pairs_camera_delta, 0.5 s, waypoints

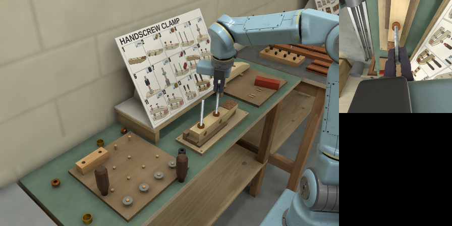R 166 -81 1003, 3 78 63, -95 -18 27, 8. Base. Camera 665, 0 -82 -57

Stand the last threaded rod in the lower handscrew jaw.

position x=+0 y=+15 z=+9 rotation rx=-0.1 ry=-0.1 rz=+0.1 grip=-8 | base forward=+0 left=+0 turn_left=+0.0
